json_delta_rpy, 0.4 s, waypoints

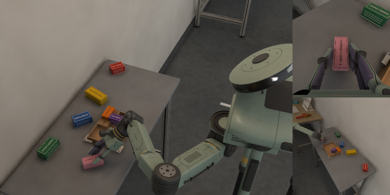R 753 147 52, 58 46 -67, 62 -79 0, 39. Camera 203 1093 1404, 23 -70 -68, -95 -31 0

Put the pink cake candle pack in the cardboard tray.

{"arm": {"position": {"x": 0.0, "y": 0.0, "z": 2.0}, "rotation": {"roll": 0.1, "pitch": 0.0, "yaw": 0.3}, "grip": 0.23}}
